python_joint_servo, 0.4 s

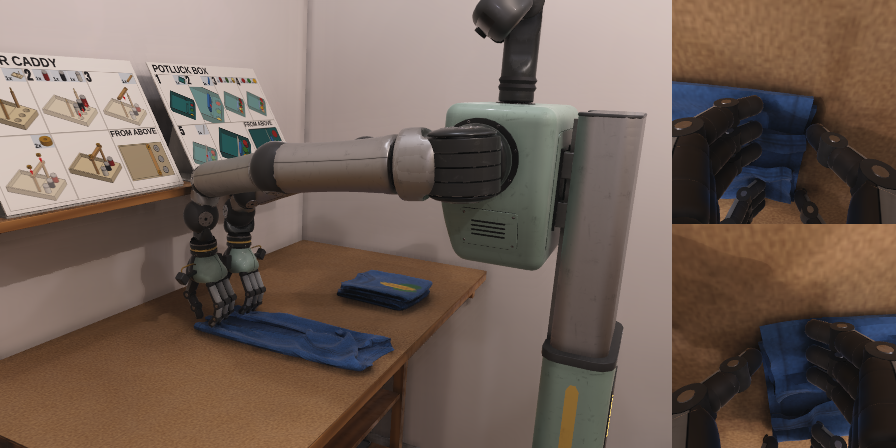R joints 85 -16 -145 24 -54 49 -32, 671 -17 823, -5 7 -100, -100 0 5, 36, tips 0 -28 144, 23 26 146, 0 26 146, -23 26 146. L joints 85 1 -108 32 -75 16 -56, 668 99 838, -3 -6 -100, 100 0 -3, 37, tips 0 28 145, 23 -26 147, 0 -26 147, -23 -26 147. Torso joints 736. Base. Camera -195 1138 1363, 45 -86 -22, -88 -47 4
right.servo_j([1.490, -0.273, -2.528, 0.418, -0.934, 0.856, -0.558])
right.gripper.move(0.036)
right.move_thumb(0.000, -0.028, 0.144)
right.move_index(0.023, 0.026, 0.146)
right.move_middle(0.000, 0.026, 0.146)
right.move_ring(-0.023, 0.026, 0.146)
left.servo_j([1.475, 0.021, -1.886, 0.565, -1.304, 0.283, -0.979])
left.gripper.move(0.037)
left.move_thumb(0.000, 0.028, 0.145)
left.move_index(0.023, -0.026, 0.147)
left.move_middle(0.000, -0.026, 0.147)
left.move_ring(-0.023, -0.026, 0.147)
torso.move(0.736)
base.move(0.000, 0.000, 0.000)

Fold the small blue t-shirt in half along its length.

right.servo_j([1.476, -0.277, -2.544, 0.407, -0.917, 0.864, -0.548])
right.move_index(0.023, 0.027, 0.146)
left.servo_j([1.450, -0.036, -1.947, 0.452, -1.296, 0.352, -1.019])
left.move_index(0.023, -0.027, 0.147)
left.move_middle(0.000, -0.027, 0.147)
left.move_ring(-0.023, -0.027, 0.147)
torso.move(0.734)
